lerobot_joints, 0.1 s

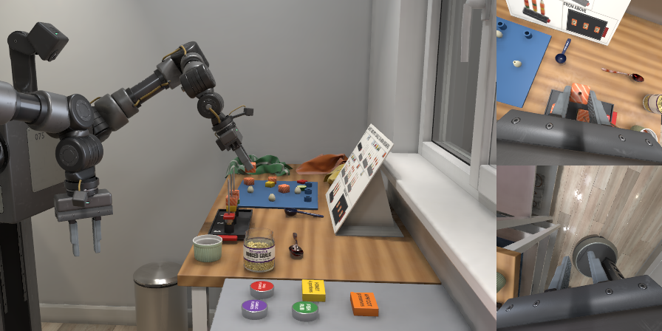R joints 125 41 -115 134 -72 18 45, 400 -268 102, 0 0 -100, -71 -71 0, 32. L joints 130 32 -120 113 -72 -4 3, 589 281 184, 51 15 -85, 28 -96 0, 31. Torso joints 656. Base. Camera 1056 -1172 511, -30 93 -21, 95 31 0
{"right_j1.pos": 125.0, "right_j2.pos": 41.2, "right_j3.pos": -114.6, "right_j4.pos": 134.4, "right_j5.pos": -71.7, "right_j6.pos": 18.1, "right_j7.pos": 45.5, "right_grip.pos": 29, "left_j1.pos": 129.8, "left_j2.pos": 32.2, "left_j3.pos": -120.0, "left_j4.pos": 113.0, "left_j5.pos": -72.1, "left_j6.pos": -4.3, "left_j7.pos": 2.6, "left_grip.pos": 28, "t1.pos": 656.0, "forward.pos": 0.0, "left.pos": 0.0, "turn_left.pos": 0.0}

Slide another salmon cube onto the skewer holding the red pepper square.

{"right_j1.pos": 124.9, "right_j2.pos": 41.2, "right_j3.pos": -114.6, "right_j4.pos": 134.4, "right_j5.pos": -71.7, "right_j6.pos": 18.1, "right_j7.pos": 45.4, "right_grip.pos": 29, "left_j1.pos": 132.3, "left_j2.pos": 24.7, "left_j3.pos": -118.5, "left_j4.pos": 113.8, "left_j5.pos": -72.1, "left_j6.pos": -0.5, "left_j7.pos": 9.5, "left_grip.pos": 24, "t1.pos": 656.0, "forward.pos": 0.0, "left.pos": 0.0, "turn_left.pos": 0.0}
